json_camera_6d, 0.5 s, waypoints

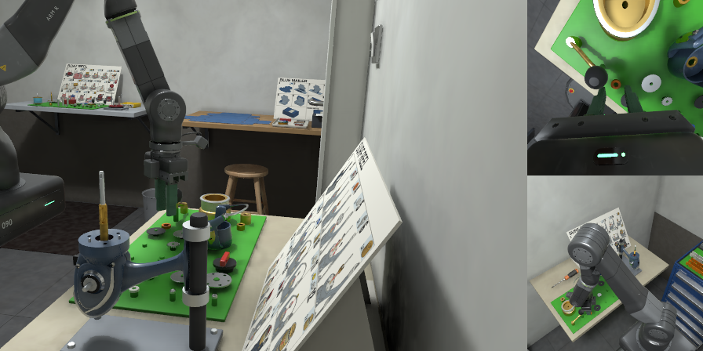R -219 73 994, -5 97 25, 67 22 -71, 34. Base. Camera 373, 5 -97 -25
{"arm": {"position": [-0.219, 0.073, 0.994], "rotation": [0.742, -0.129, 0.657, 0.668, 0.217, -0.712], "gripper": 0.034}, "base": [0.000, 0.000, 0.000]}

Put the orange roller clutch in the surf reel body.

{"arm": {"position": [-0.220, 0.102, 0.999], "rotation": [0.743, -0.132, 0.657, 0.668, 0.218, -0.711], "gripper": 0.034}, "base": [0.000, 0.000, 0.000]}
